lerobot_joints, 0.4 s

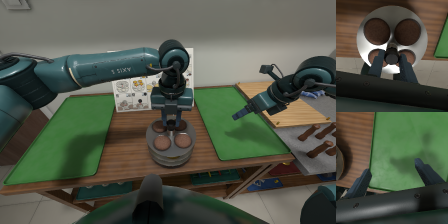R joints 126 84 -124 124 -94 67 21, 421 -329 153, 38 14 -91, 35 -94 0, 90. L joints 94 7 -85 94 -86 95 77, 394 -49 163, 0 0 -100, -18 -98 0, 31. Torso joints 328. Base. Camera 111 -9 480, 72 -8 -69, -11 -99 0
{"right_j1.pos": 126.3, "right_j2.pos": 83.5, "right_j3.pos": -124.2, "right_j4.pos": 124.5, "right_j5.pos": -94.2, "right_j6.pos": 66.8, "right_j7.pos": 21.3, "right_grip.pos": 82, "left_j1.pos": 93.7, "left_j2.pos": 7.2, "left_j3.pos": -85.5, "left_j4.pos": 94.1, "left_j5.pos": -86.0, "left_j6.pos": 94.8, "left_j7.pos": 76.7, "left_grip.pos": 28, "t1.pos": 327.6, "forward.pos": 0.0, "left.pos": 0.0, "turn_left.pos": 0.0}

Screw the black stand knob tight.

{"right_j1.pos": 126.3, "right_j2.pos": 83.5, "right_j3.pos": -124.2, "right_j4.pos": 124.4, "right_j5.pos": -94.2, "right_j6.pos": 66.8, "right_j7.pos": 21.3, "right_grip.pos": 82, "left_j1.pos": 92.7, "left_j2.pos": 7.4, "left_j3.pos": -84.7, "left_j4.pos": 94.4, "left_j5.pos": -87.0, "left_j6.pos": 95.3, "left_j7.pos": 26.4, "left_grip.pos": 16, "t1.pos": 327.5, "forward.pos": -0.3, "left.pos": -0.2, "turn_left.pos": 0.0}
